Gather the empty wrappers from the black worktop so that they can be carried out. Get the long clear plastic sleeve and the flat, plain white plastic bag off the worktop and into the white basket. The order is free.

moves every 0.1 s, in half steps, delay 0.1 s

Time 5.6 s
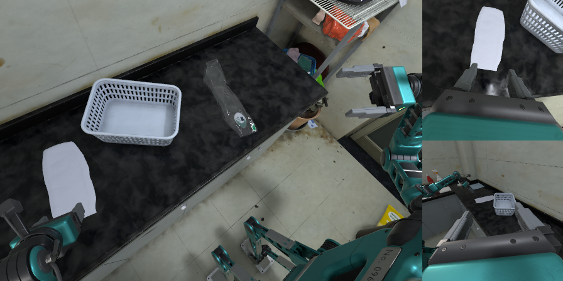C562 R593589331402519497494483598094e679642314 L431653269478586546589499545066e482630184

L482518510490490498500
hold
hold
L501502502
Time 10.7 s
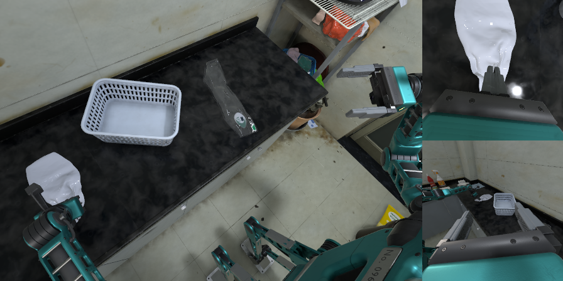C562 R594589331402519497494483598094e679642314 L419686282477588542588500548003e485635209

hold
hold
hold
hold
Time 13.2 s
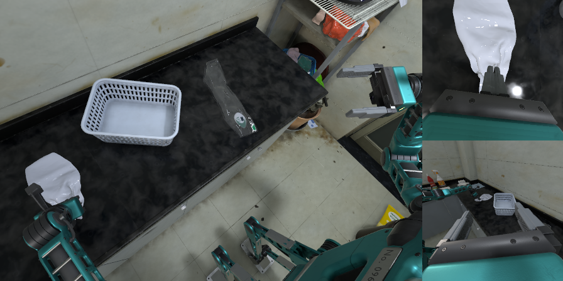C562 R594589331402519497494483598094e679642314 L419686282477588542588500548002e485635209

hold
hold
hold
hold
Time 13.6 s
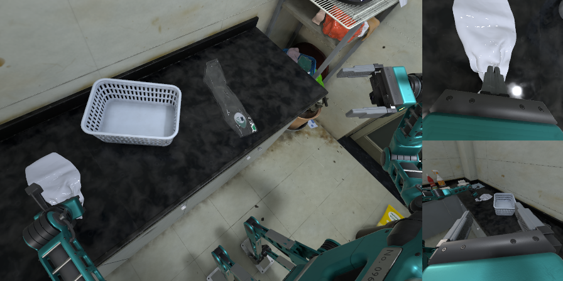C562 R594589331402519497494483598094e679642314 L419686282478588542588500548002e485635209

hold
hold
hold
hold
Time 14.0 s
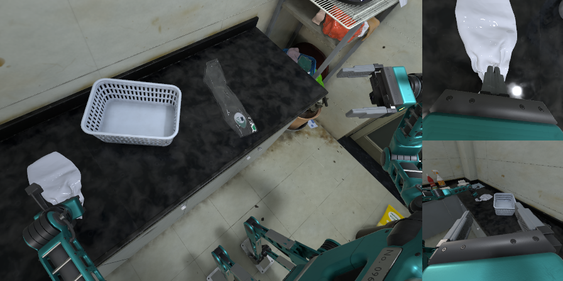C562 R594589331402519497494483598094e679642314 L419686282477588542588500548003e485635209

hold
hold
hold
hold
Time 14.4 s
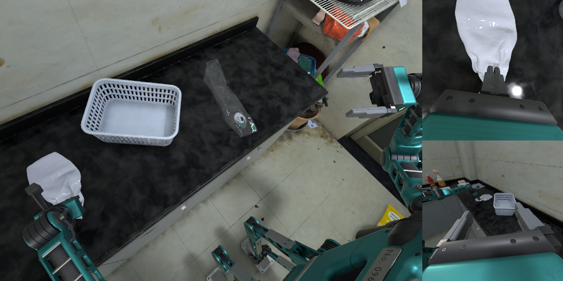C562 R594589331402519497494483598094e679642314 L419686282477588542588500548002e485635209

hold
hold
hold
hold
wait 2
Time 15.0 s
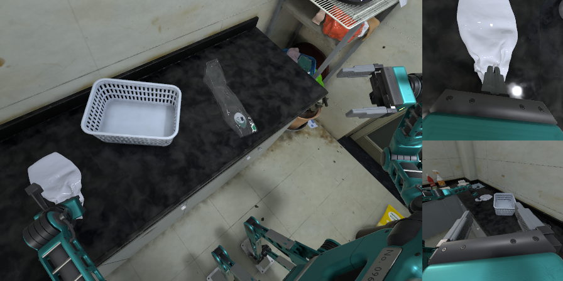C562 R594589331402519497494483598094e679642314 L419686282477588542588500548002e485635209

hold
hold
hold
hold
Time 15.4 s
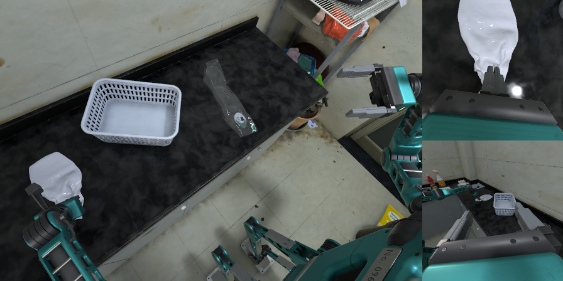C562 R594589331402519497494483598094e679642314 L419686282477588542588500548002e485635209

hold
hold
hold
hold
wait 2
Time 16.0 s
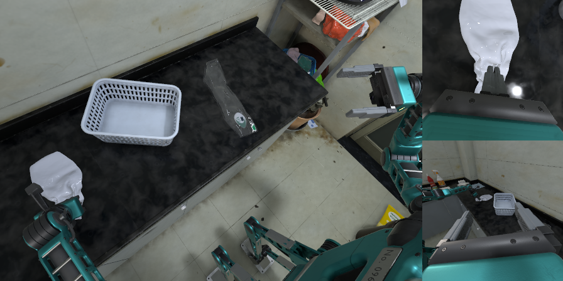C562 R594589331402519497494483598094e679642314 L419686282477588542588500548002e485635209

L501512497497500499500
hold
L502512499
hold
hold
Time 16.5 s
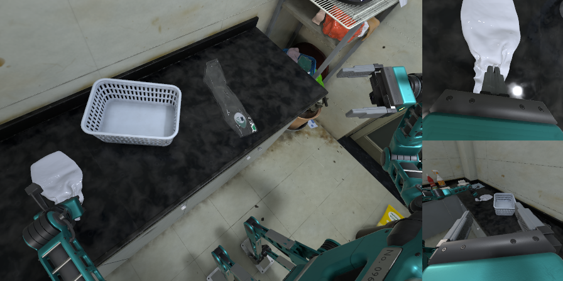C562 R594589331402519497494483598094e679642314 L419686282477588542588500548003e485634209

hold
hold
hold
hold
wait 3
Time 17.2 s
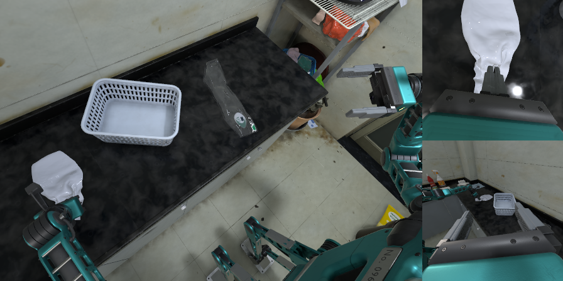C562 R594589331402519497494483598094e679642314 L419686282477588542588500548002e485634209

hold
hold
hold
hold
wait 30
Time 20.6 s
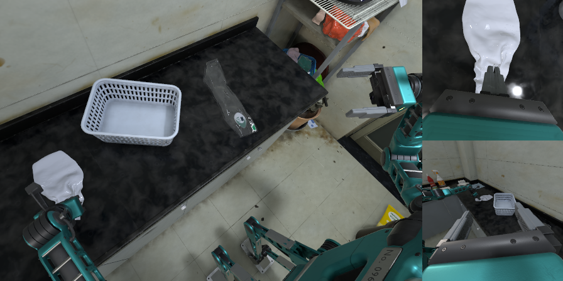C562 R594589331402519497494483598094e679642314 L419686282477588542588500548002e485634209

hold
hold
hold
L504494500499498498500
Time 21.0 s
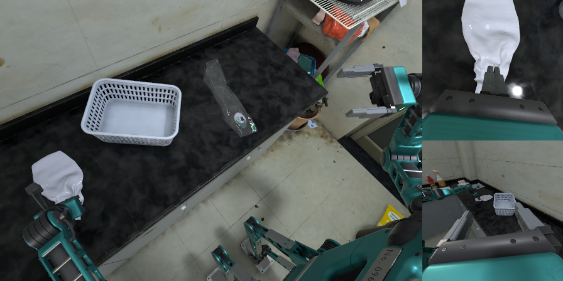C562 R594589331402519497494483598094e679642314 L419686282477588542588500548002e485634209

L510470504499496498500
L514436512501494497500e494492496
L518412516500492496500
L519402520500490496500
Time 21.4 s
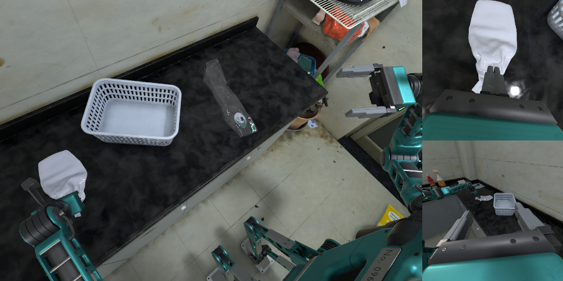C562 R593589331402519497493483598094e679642314 L421676284477588541586498551002e484634208

L519400518500490496500
L521398519500490496500
L521398519500490496500
L521398519502490495500
